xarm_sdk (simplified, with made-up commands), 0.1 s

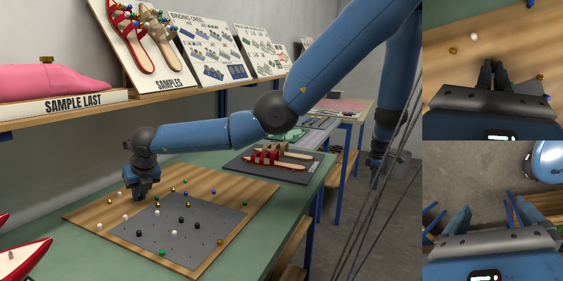R 102 -539 680, 0 0 -100, 0 100 0, 94. L 683 343 846, 44 -23 -87, -47 -88 0, 12. Base. Camera 82 894 1243, 51 -81 -28, -85 -53 0
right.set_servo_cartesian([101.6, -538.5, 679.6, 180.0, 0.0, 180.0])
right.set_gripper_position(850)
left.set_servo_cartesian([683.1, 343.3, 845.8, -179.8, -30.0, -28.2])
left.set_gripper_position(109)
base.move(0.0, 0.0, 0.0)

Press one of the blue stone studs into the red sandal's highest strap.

right.set_servo_cartesian([101.5, -538.7, 679.6, 180.0, 0.0, 180.0])
left.set_servo_cartesian([681.7, 339.3, 855.0, -179.8, -30.0, -28.2])
left.set_gripper_position(0)
base.move(0.0, 0.1, 0.0)
